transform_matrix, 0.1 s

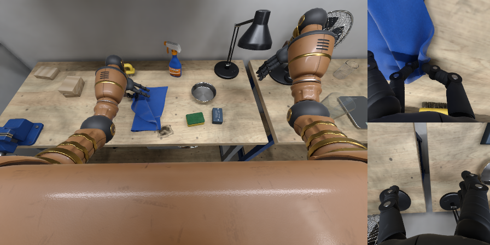R 662 -452 1114, 0 0 -100, 0 100 0, 126, tips 0 -75 145, 23 74 147, 0 74 147, -23 74 147. L 679 302 936, 0 0 -100, -15 99 0, 0, tips 0 -5 135, 23 -104 128, 0 -22 148, -23 -104 128. Camera 117 0 1621, 49 -1 -87, -2 -100 0
right matrix: -1.000 -0.001 -0.002 0.662 -0.001 1.000 -0.001 -0.452 0.002 -0.001 -1.000 1.114; gripper: 0.126; thumb: 0.000 -0.075 0.145; index: 0.023 0.074 0.147; middle: 0.000 0.074 0.147; ring: -0.023 0.074 0.147
left matrix: -0.988 -0.152 0.005 0.679 -0.152 0.988 -0.002 0.302 -0.004 -0.003 -1.000 0.936; gripper: 0.000; thumb: 0.000 -0.005 0.135; index: 0.023 -0.104 0.128; middle: 0.000 -0.022 0.148; ring: -0.023 -0.104 0.128

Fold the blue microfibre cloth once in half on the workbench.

right matrix: -1.000 -0.001 -0.001 0.661 -0.001 1.000 -0.001 -0.452 0.001 -0.001 -1.000 1.114
left matrix: -0.973 -0.230 0.033 0.687 -0.231 0.973 -0.009 0.274 -0.030 -0.016 -0.999 0.965; thumb: 0.000 -0.009 0.132; index: 0.023 -0.103 0.128; middle: 0.000 -0.017 0.147; ring: -0.023 -0.103 0.128
